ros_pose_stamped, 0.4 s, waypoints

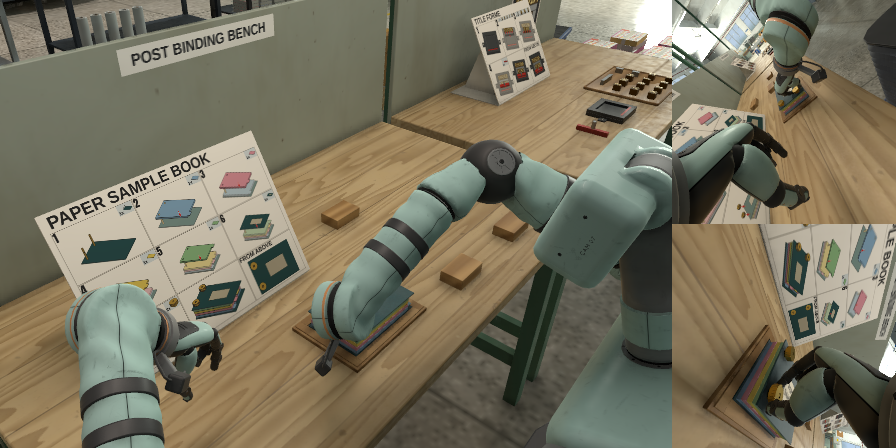R 525 18 59, -13 -56 -82, 97 -23 1, 10, tips 11 22 104, 14 52 104, 6 38 53. L 564 286 129, 0 0 -100, -26 97 0, 29, tips 12 -11 105, 13 -67 105, 5 -37 62. Base. Camera 98 558 711, 54 -63 -55, -75 -66 1
right_pose: {position: {x: 0.5252, y: 0.0185, z: 0.0590}, orientation: {x: 0.750, y: 0.591, z: -0.233, w: 0.187}}
right_gripper: {position: 0.0101}
right_thumb: {thumb_x: 0.0105, thumb_y: 0.0224, thumb_z: 0.1043}
right_index: {index_x: 0.0138, index_y: 0.0520, index_z: 0.1044}
right_middle: {middle_x: 0.0058, middle_y: 0.0381, middle_z: 0.0526}
left_pose: {position: {x: 0.5644, y: 0.2859, z: 0.1286}, orientation: {x: -0.129, y: 0.992, z: -0.002, w: 0.001}}
left_gripper: {position: 0.0287}
left_thumb: {thumb_x: 0.0125, thumb_y: -0.0108, thumb_z: 0.1047}
left_index: {index_x: 0.0125, index_y: -0.0671, index_z: 0.1055}
left_middle: {middle_x: 0.0055, middle_y: -0.0370, middle_z: 0.0621}
base: {forward: 0.0000, left: 0.0000, turn_left: 0.000}

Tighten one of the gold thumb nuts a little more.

right_pose: {position: {x: 0.5240, y: 0.0176, z: 0.0594}, orientation: {x: 0.753, y: 0.586, z: -0.236, w: 0.185}}
right_gripper: {position: 0.0056}
right_thumb: {thumb_x: 0.0122, thumb_y: 0.0215, thumb_z: 0.1043}
right_index: {index_x: 0.0139, index_y: 0.0525, index_z: 0.1038}
left_pose: {position: {x: 0.5643, y: 0.2857, z: 0.1287}, orientation: {x: -0.129, y: 0.992, z: -0.002, w: 0.001}}
left_gripper: {position: 0.0289}
left_thumb: {thumb_x: 0.0124, thumb_y: -0.0109, thumb_z: 0.1047}
left_index: {index_x: 0.0126, index_y: -0.0668, index_z: 0.1055}
left_middle: {middle_x: 0.0055, middle_y: -0.0369, middle_z: 0.0614}
